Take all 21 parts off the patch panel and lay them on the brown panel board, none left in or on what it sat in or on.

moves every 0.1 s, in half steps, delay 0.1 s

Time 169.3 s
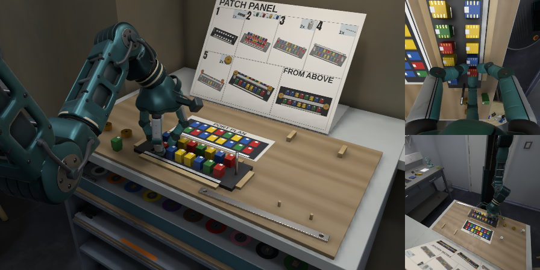C531 R479608418500600500410500456014t500483651i515509651m490506648e445575352

Rt500518490i478486485m513492492
R498496500i478486485
Ri478485485
R500500500i478485485
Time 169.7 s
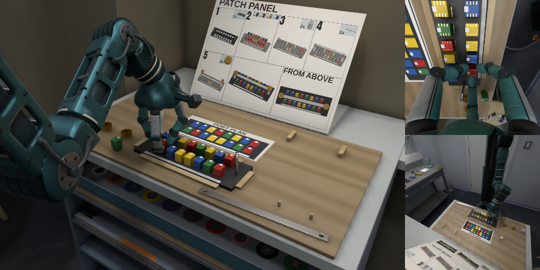C531 R478606418500600500410500456014t500483651i515509651m490506648e446575353

R500498500t500516491i480486487m512493493
R500486498t500514493i483488489m509495495
R498472500t500512494i486489491m506496497
R481456506t500511495i487490492m505497498
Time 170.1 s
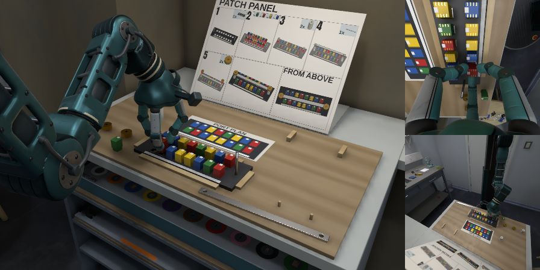C531 R478604418500600500410500456015t500482651i515509651m490506649e446575353

R458450513t500510495i489490493m504497498
R433462522i489490493m504498498
R414480528t500509496i490491494m503498499
R404496530i490491494m503498499
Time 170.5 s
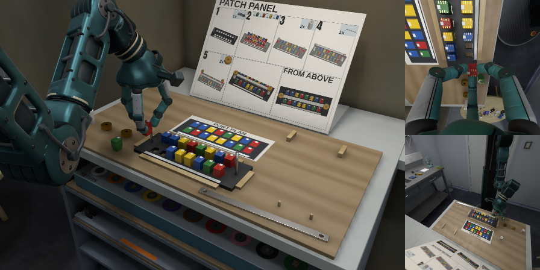C531 R467595422500600500410500456016t500482651i515509651m489506649e443573358

R404508530i491491494m502498499
R418526527i491491494
R437542519i491491494
R466552511i490491494
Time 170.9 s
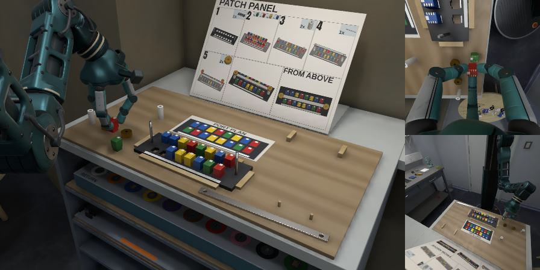C531 R449599428500600500410500456016t500482652i516509651m489507650e435571362

R487550505i490490494m504497498
R498538500t501510495i489489493m505497497
R500524500t501511495i489489493
Ri488489493
